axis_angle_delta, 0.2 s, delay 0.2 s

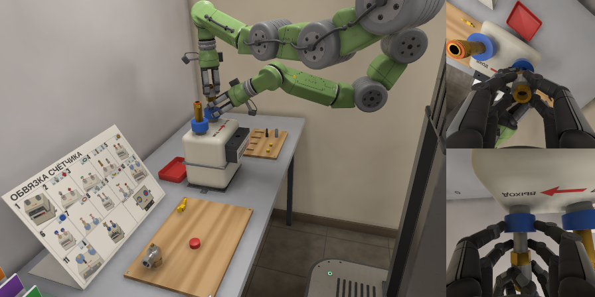R 601 -122 959, 87 -1 -50, 2 100 2, 42, tips 19 -29 145, 18 28 145, -18 17 146, -18 -18 145. L 608 -123 1018, -1 1 -100, 50 -87 -1, 7, tips 23 10 144, 18 -13 145, -18 -3 143, -18 7 144. Base. Camera 147 891 1370, 35 -81 -46, -93 -36 -7

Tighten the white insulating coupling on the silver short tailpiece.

right position: 0.1 -0.1 0.0; rotation: 0.35 -0.92 0.16 0.2; gripper: 2.7; thumb: 0.0 3.1 -1.3; index: 0.0 -4.5 -2.3; middle: 0.0 -4.2 -3.0; ring: 0.0 3.3 -1.8
left position: 0.0 0.0 0.1; rotation: -0.98 0.19 0.08 0.5; gripper: 2.0; thumb: -0.3 1.2 0.2; index: 0.0 -0.9 0.1; middle: 0.0 -1.9 0.3; ring: 0.0 1.5 0.2
base: 0.0 0.0 0.0
